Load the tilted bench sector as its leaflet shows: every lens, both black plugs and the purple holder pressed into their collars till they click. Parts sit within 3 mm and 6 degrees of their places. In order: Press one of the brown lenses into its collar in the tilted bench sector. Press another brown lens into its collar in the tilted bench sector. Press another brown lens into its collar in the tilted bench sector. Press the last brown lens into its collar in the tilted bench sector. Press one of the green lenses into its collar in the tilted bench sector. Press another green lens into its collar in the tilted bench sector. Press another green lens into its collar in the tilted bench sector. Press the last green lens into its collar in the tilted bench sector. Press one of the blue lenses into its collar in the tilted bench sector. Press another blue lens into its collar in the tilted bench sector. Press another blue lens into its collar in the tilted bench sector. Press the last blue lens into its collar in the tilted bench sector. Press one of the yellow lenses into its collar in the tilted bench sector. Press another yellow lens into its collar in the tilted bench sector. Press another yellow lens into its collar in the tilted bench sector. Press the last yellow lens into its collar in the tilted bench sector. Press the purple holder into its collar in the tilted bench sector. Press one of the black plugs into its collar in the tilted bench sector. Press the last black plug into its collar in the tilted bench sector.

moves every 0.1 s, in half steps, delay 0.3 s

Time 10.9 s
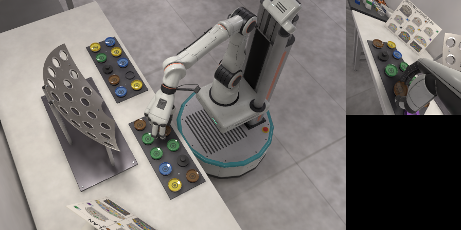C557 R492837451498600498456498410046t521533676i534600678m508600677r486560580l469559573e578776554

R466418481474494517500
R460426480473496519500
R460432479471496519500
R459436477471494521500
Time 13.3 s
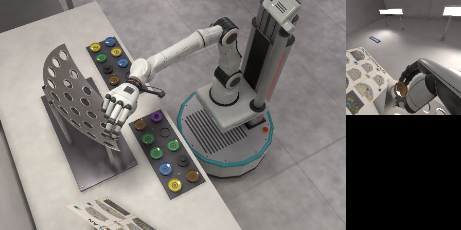C557 R446784415457552426496417445046t521533676i534600678m508599677r486561580l469559572e557778539

R496506490
R495506493
R495504493
R497504494
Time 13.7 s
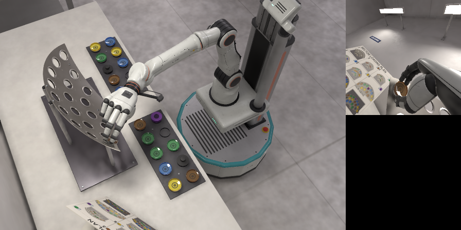C557 R445787411457552426495417445046t521533676i534600678m508599677r486561580l469559572e554778537

R497502496
hold
hold
R500500500t502519496i499490498m500491498
Rt500499500i500499500m500499500
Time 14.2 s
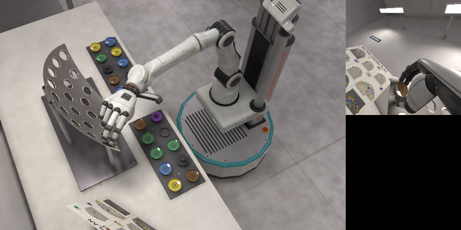C557 R444787410457552426496417445046t521532676i534600677m508599677r486561580l469559572e553779536

R500500500i500501500m500501500
Rt500499500i500502500m500502500
Rt500499500i500502500m500502500
R500500502t500498500i500503500m500502500
R503498504t500496500i500503500m500503500
R513488516502498500500t500492500i500505500m500506500r500497504l500500504
R528478532506498499500i499504500r500496506l500498505
R559478535513496496500t500497500r500498509l501497508
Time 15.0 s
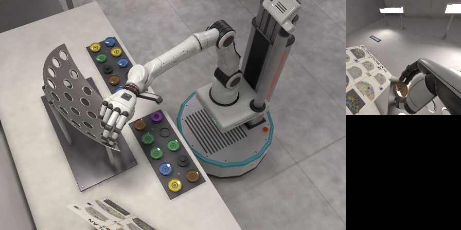C557 R444788410457552426495417445054t521529676i534604678m508603677r486561580l469559572e554779536

R585492524521492492500t500501500m501501500r500499505l501498506
R596506506527490489500r500500503l500501504
R598522491531490489500r500500503l501500502
R594530482534490488500m500501500r500500503l501500502
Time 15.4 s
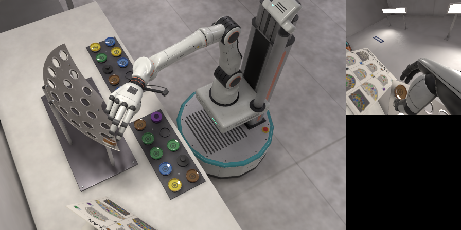C557 R456785416461559429495422437064t521523676i533608678m508608677r486558588l469556581e563776542

R590532478534488486500r500500503
R585534477534488486500r500500503l500499502
R581538474534488488500
R578540470534488488500
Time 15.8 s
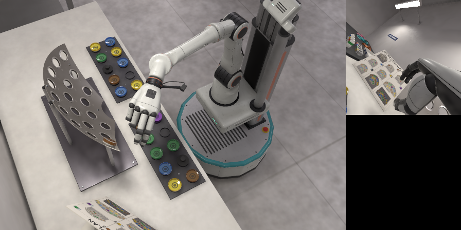C557 R477793413472577443495440420063t521524676i533608678m509609678r486557592l470556583e568776545

R578544470534488486500l501500500
R578548468532488486500
R575552467532488486500
R575558465532488488500
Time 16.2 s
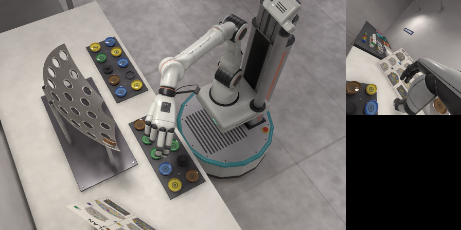C557 R495803408484592464497463407064t521524676i533608678m509609678r486557594l469555585e566776540

R573562465531488489500
R566568468527490489500
R554570474523492490500
R536558484515494493500
